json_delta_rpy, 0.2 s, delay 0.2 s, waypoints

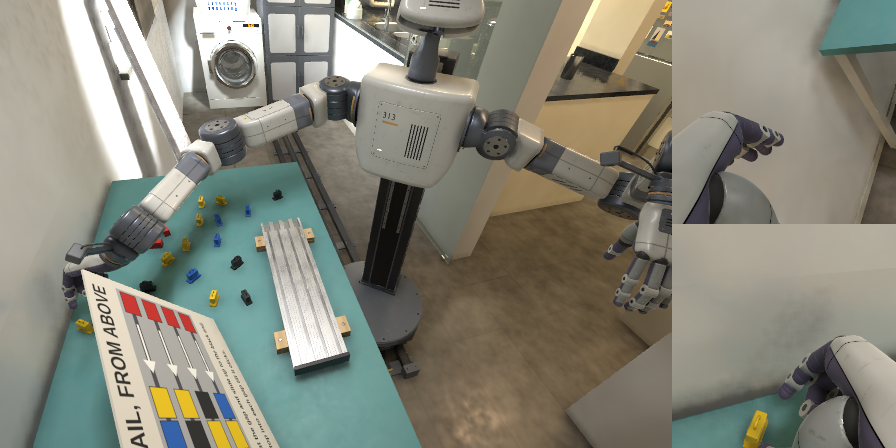R 776 -467 53, 47 3 -88, 5 -100 0, 26, tips 15 18 125, 15 75 126, 6 43 74, -10 40 67, -21 39 60. L 407 462 241, 0 0 -100, -100 0 0, 96, tips 15 12 123, 21 -106 124, 4 -106 125, -13 -107 122, -28 -104 102. Base. Camera 962 126 663, -71 -25 -66, -39 92 7

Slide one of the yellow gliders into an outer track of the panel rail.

{"right": {"position": {"x": 18.0, "y": 1.6, "z": -27.1}, "rotation": {"roll": -0.2, "pitch": -0.1, "yaw": 0.5}, "grip": 0.09, "thumb": {"thumb_x": 0.0, "thumb_y": 13.0, "thumb_z": 0.0}, "index": {"index_x": 0.0, "index_y": -13.0, "index_z": 0.0}, "middle": {"middle_x": -0.1, "middle_y": 0.0, "middle_z": 0.1}, "ring": {"ring_x": -0.1, "ring_y": -0.2, "ring_z": -0.7}, "little": {"little_x": 0.6, "little_y": 0.3, "little_z": -0.4}}, "left": {"position": {"x": 0.3, "y": 0.3, "z": -0.4}}, "base": {"forward": 0.1, "left": 0.2, "turn_left": 0.0}}
